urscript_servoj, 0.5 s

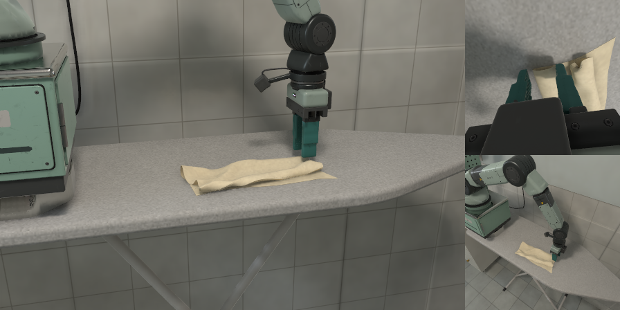R joints -3 63 7 87 -13 31 16, 534 36 909, 0 -1 -100, 1 -100 1, 36. Camera 182 -850 1248, 21 91 -35, 97 -23 -1
servoj([-0.0512, 1.1013, 0.1146, 1.5144, -0.2236, 0.5418, 0.2834])
rq_move(157)

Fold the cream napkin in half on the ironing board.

servoj([-0.0587, 1.1390, 0.1091, 1.4957, -0.2242, 0.5197, 0.2870])
